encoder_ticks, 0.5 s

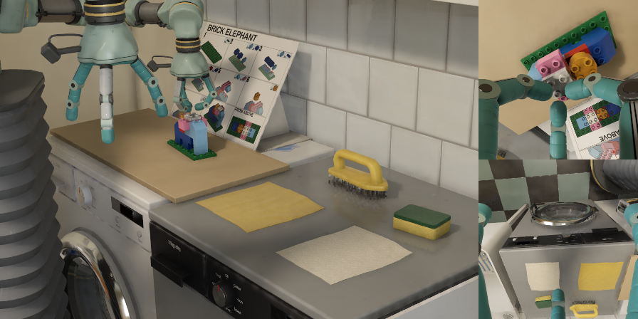R joints -22 126 25 112 -87 92 96, 400 -377 318, 0 0 -100, 0 100 0, 142, tips 0 -82 147, 71 41 147, -71 41 147. L joints 75 54 -77 98 -136 113 122, 500 330 123, 0 0 -100, -45 89 0, 15, tips 0 17 132, 13 -8 131, -13 -7 131. Torso joints 430. Base. Camera 554 -1562 664, 3 94 -34, 100 -4 -3
1792,3481,2338,3317,1060,3094,3137,142,0,-82,147,71,41,147,-71,41,147,2907,2666,1176,3166,505,3335,3441,15,0,17,132,13,-8,131,-13,-7,131,430,0,0,2048

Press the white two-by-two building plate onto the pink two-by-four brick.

1792,3481,2338,3317,1060,3094,3137,142,0,-82,147,71,41,147,-71,41,147,2883,2661,1178,3156,500,3311,3449,16,0,16,133,14,-8,133,-14,-8,133,430,0,0,2048
